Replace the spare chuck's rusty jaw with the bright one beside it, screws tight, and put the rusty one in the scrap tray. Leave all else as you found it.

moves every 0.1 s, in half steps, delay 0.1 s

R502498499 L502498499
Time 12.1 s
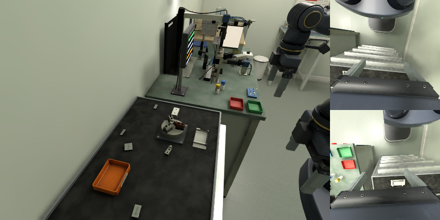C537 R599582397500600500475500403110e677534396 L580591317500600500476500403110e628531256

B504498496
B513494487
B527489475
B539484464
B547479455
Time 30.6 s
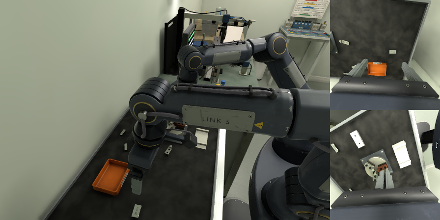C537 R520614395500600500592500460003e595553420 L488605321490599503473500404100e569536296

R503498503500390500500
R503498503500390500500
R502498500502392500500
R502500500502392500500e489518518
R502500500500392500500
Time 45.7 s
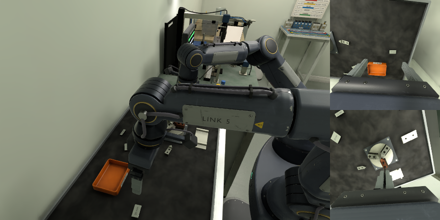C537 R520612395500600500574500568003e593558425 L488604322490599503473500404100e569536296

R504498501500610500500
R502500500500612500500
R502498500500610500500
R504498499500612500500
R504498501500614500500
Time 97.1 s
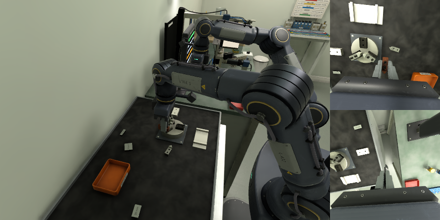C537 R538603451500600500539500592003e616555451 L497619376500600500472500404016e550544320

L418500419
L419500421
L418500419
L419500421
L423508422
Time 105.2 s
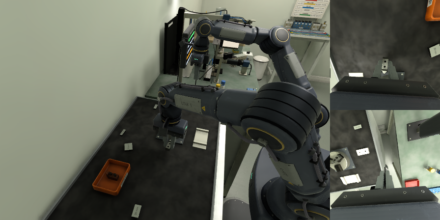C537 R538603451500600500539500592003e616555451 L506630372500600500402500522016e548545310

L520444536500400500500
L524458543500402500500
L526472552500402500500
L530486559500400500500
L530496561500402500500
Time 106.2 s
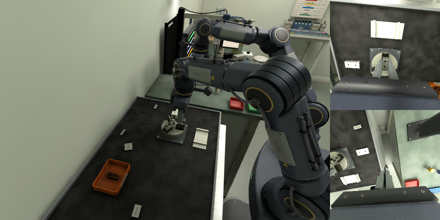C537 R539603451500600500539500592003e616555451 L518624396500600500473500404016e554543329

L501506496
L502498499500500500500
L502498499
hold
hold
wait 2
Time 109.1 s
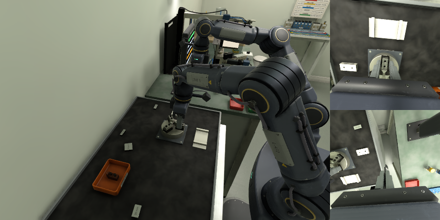C537 R539603451500600500539500592003e616555451 L517627395500600500473500404024e553543329

L442474438
L427486423
L424494419
L424498419
L422498418
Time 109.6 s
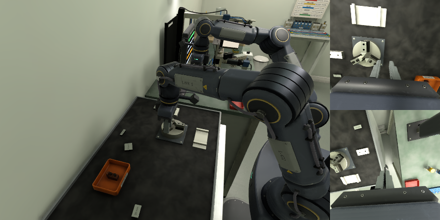C537 R539603451500600500539500592003e616555451 L500622378500600500473500404024e550544320

L424498419e473518475
L424500419e471522476
L422500418
L423502420
L429508424
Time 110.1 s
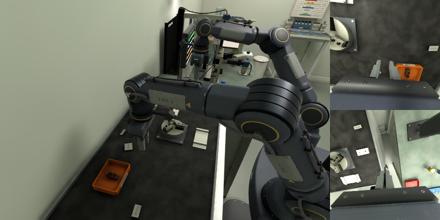C537 R538603451500600500539500592003e616555451 L479622356500600500473500404024e543549314

L434518427
L440530435
L446536443
L469524467
L490508489
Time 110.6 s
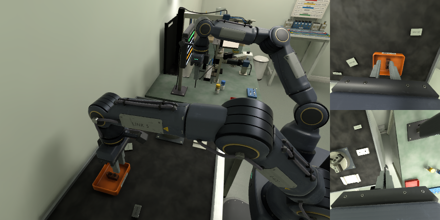C537 R538603451500600500539500592003e616555451 L462629339501600500473500404024e535557312

hold
hold
hold
hold
hold
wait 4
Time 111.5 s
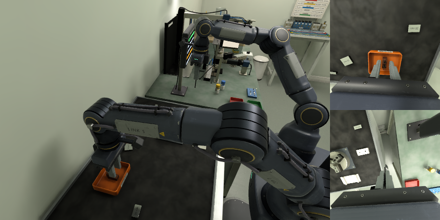C537 R538603451500600500539500592003e616555451 L462630339500600500473500404024e535557312

L502512500500498500500
L502526500500496500500
L502528499
L502520499
hold
L502502500
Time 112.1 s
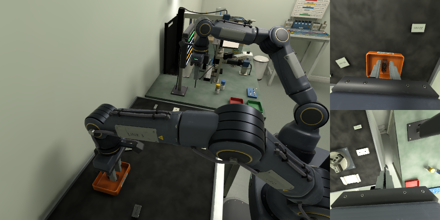C537 R538603451500600500539500592003e616555451 L462635339500600500474500403024e534559312

hold
hold
L502498499500500500476
hold
hold
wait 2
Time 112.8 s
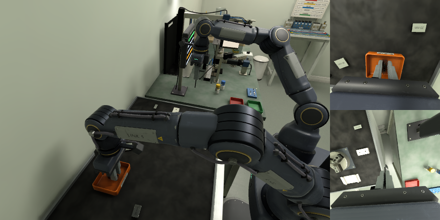C537 R538603451500600500539500592003e616555451 L462635339500600500474500403007e534559312

hold
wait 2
L504484501
L504468501
L509456506
L517454515
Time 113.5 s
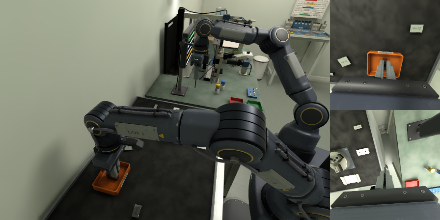C537 R538603451500600500539500592003e616555451 L462630339500600500474500403007e535557312

L533444531
L551436550
L566450564
L574470573
L578486576
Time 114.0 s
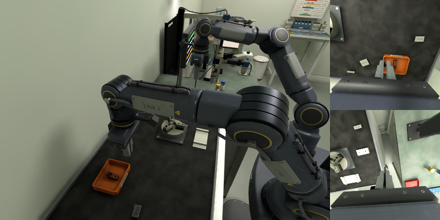C537 R539603451500600500539500592003e616555451 L476618353500600500474500403007e544548315

L579494578
L581496581500502500500
L581496581
L581496581e514490518
L579496578
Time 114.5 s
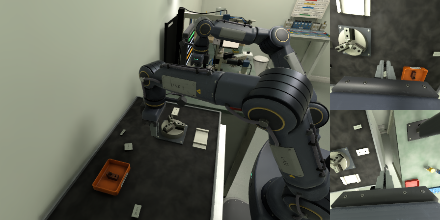C537 R539603451500600500539500592003e616555451 L496617374500600499474499404007e551543319

L579498578
L578500576
L575504571
L564506564502502500500
L540506539
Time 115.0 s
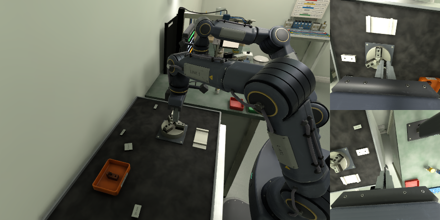C537 R539603451500600500539500592003e616555451 L515618394500600500473499404007e554542327

hold
L502498499500500498500
hold
hold
hold
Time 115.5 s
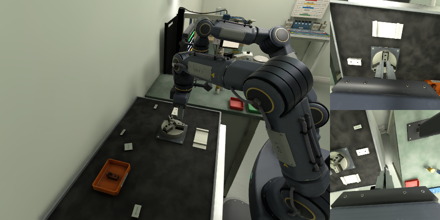C537 R539603451500600500539500592003e616555451 L517618396500600500473500404007e554542328

hold
hold
L501500496
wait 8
L502504499
L502512500
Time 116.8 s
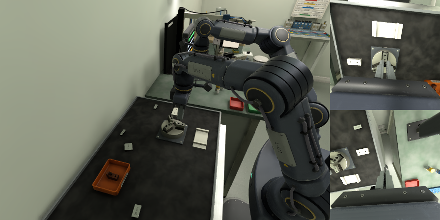C537 R539603451500600500539500592003e616555451 L517618395500600500473500404007e554542328

L500516500
L500514500
L500512498
L500510498
L500506498
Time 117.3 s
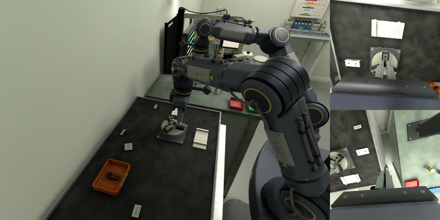C537 R539603451500600500539500592003e616555451 L517622396500600500473500404007e553543329

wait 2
L502498499
hold
L502502499
L502508499
L500510498
L500510498
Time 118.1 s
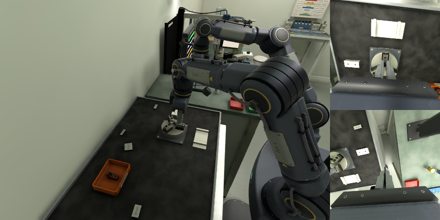C537 R539603451500600500539500592003e616555451 L517624396500600500473500404007e553543329

L502508499
L502506499
L502504499
L500504498
hold
L500504498
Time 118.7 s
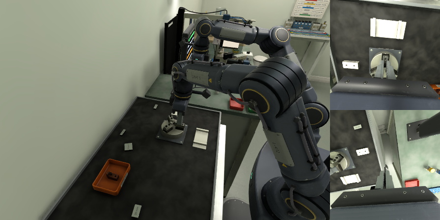C537 R539603451500600500539500592003e616555451 L517625396500600500473500404007e552543330

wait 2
L500500498
L500496498
hold
L502500499
L502504499
L500504498
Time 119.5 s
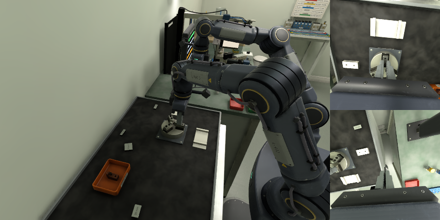C537 R539603451500600500539500592003e616555451 L517625396500600500473500404007e552543330

L500504498
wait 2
L503500497
L503496497
hold
L502500499
L502504499
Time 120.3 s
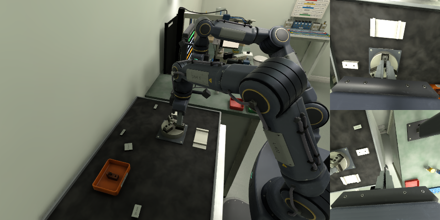C537 R539603451500600500539500592003e616555451 L517625395500600500473500404007e552543329

L500506498
L500502498
hold
hold
L500500498500500500517
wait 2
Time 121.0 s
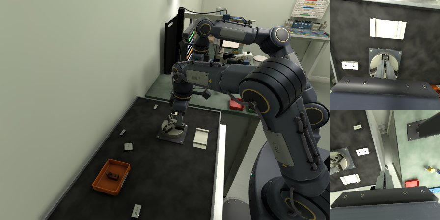C537 R539603451500600500539500592003e616555451 L517626396501600500473500404007e552543330

hold
hold
hold
L499488496
L494472492
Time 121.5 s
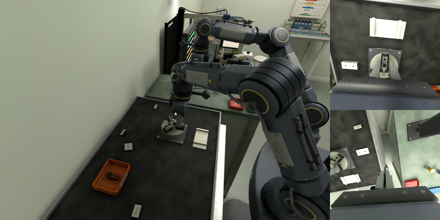C537 R539603451500600500539500592003e616555451 L517626395501600500473500404024e552543329

L475466475
L449474448
L428486428500498500500
L419496419
L417500421
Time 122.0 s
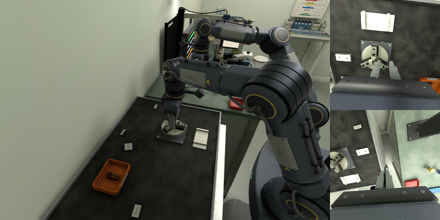C537 R539603451500600500539500592003e616555451 L505620384501600500473500404024e551543323

L421502422
L418504419
L419504421
L419504421500498502500
L419504419
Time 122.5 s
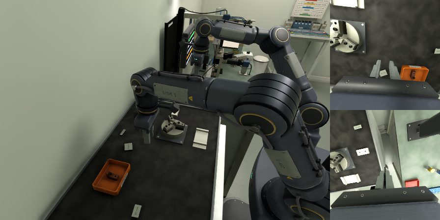C537 R538603451500600500539500592003e616555451 L483621363501600500474500404024e544548317

L421508422
L427514430
L434524436
L437536439
L456532456
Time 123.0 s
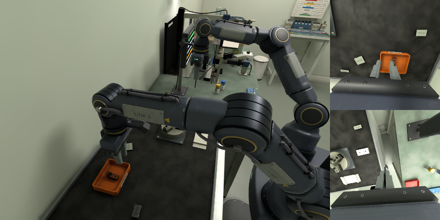C537 R538603451500600500539500592003e616555451 L463626344501600500474500403024e534558315

L479518476
L497502495
hold
hold
hold
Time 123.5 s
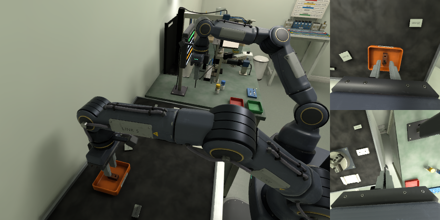C537 R538603451500600500539500592003e616555451 L458629340500600500474500403024e532561315

hold
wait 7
L504512501
L503526503500502500500
L502528500500504500500
L502522500
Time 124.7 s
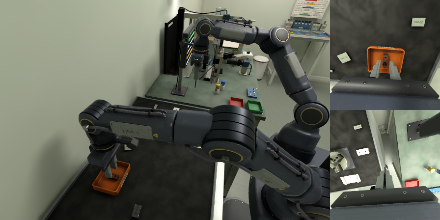C537 R538603451500600500539500592003e616555451 L458634340500600500473500404024e531561315

hold
L502502500
hold
hold
L504498499500500500476
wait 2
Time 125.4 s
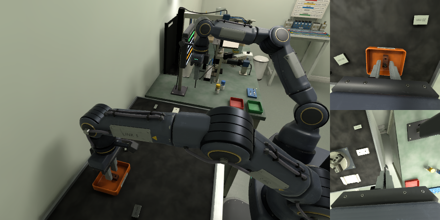C537 R538603451500600500539500592003e616555451 L458635340500600500473500404024e531562314

L502498500
hold
hold
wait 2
L502484500e497504495
L502472500
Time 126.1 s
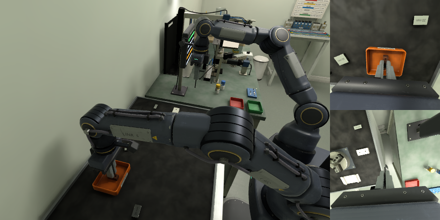C537 R538603451500600500539500592003e616555451 L458635340500600500473500404007e531562314

L506462501
L515458508
L531446524
L548440539
L561446551
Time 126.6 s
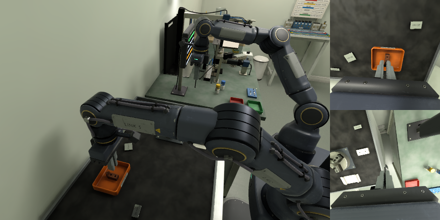C537 R538603451500600500539500592003e616555451 L462624344500600500473500404007e536556314

L572462558
L578480565
L582490568
L582496568
L582496568
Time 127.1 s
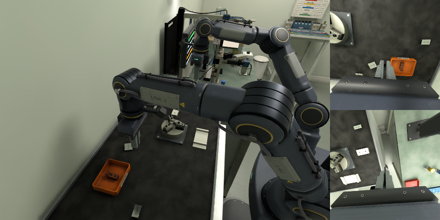C537 R538603451500600500539500592003e616555451 L481617360500600500473500404007e546546316

L582496568
L582496568
L580496566
L582498568
L580500566
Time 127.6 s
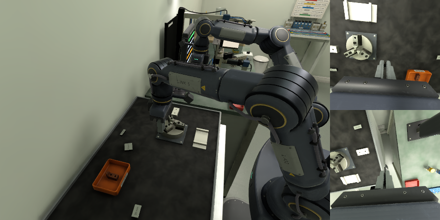C537 R539603451500600500539500592003e616555451 L502617378500600500473500404007e553542321

L577502563
L573504560
L567506554
L541504533
L516500510
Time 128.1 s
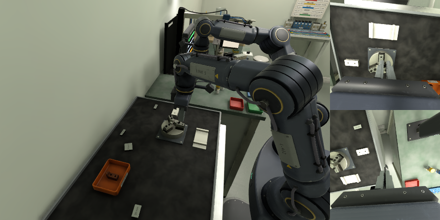C537 R539603451500600500539500592003e616555451 L521618394500600500472500404007e556540327

hold
hold
hold
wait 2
L499500498
hold
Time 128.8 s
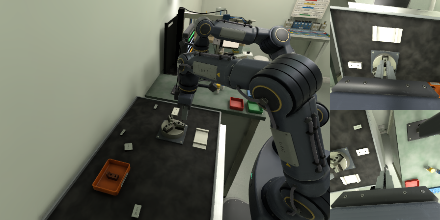C537 R539603451500600500539500592003e616555451 L521618395500600500473500404007e556540327

hold
L502498499
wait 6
L502506499
L502512499
L503514497
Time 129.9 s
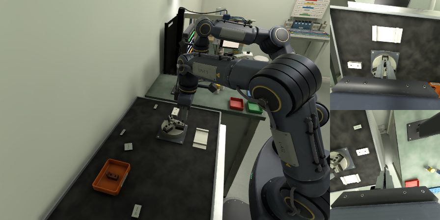C537 R539603451500600500539500592003e616555451 L521619395500600500473500404007e556541327

L503514497
L502512499
L502510499
L500506498
hold
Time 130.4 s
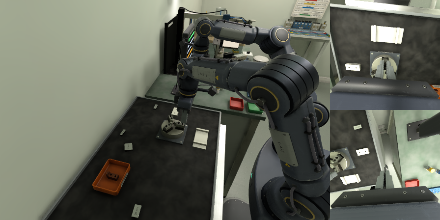C537 R539603451500600500539500592003e616555451 L521622395500600500473500404007e555541328

hold
hold
L502502499
L502508499
L502510499
L502510499
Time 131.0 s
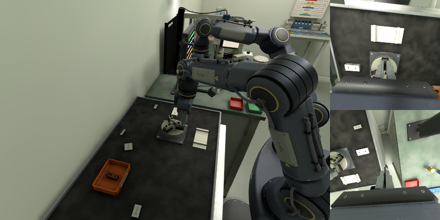C537 R539603451500600500539500592003e616555451 L521624395500600500473500404007e555541328

L502508499
L502506499
L500504498
L500504498
hold
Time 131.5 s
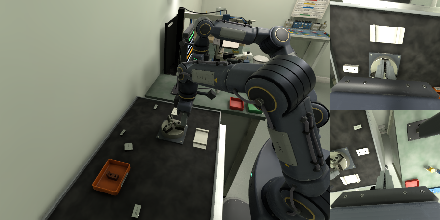C537 R539603451500600500539500592003e616555451 L521626394500600500473500404007e555542328

hold
L502500500500500500514
L502500500500500500513
hold
hold
